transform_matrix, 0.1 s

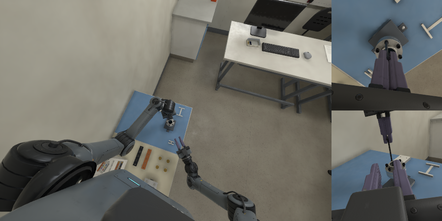R 309 -20 181, 61 79 0, 79 -61 0, 24. L 426 120 184, 0 -1 -100, 73 -69 0, 4. Base. Camera 207 25 1013, 29 16 -94, 47 -88 0
right matrix: 0.002 0.789 0.615 0.309 -0.001 -0.615 0.789 -0.020 1.000 -0.002 -0.001 0.181; gripper: 0.024
left matrix: 0.688 0.726 -0.002 0.426 0.726 -0.688 -0.005 0.120 -0.006 0.002 -1.000 0.184; gripper: 0.004
base: 0.000 0.000 0.000

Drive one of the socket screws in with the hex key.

right matrix: 0.002 0.788 0.615 0.309 0.000 -0.615 0.788 -0.020 1.000 -0.002 -0.001 0.181
left matrix: 0.829 0.559 0.005 0.426 0.559 -0.829 0.007 0.120 0.008 -0.004 -1.000 0.188; gripper: 0.000
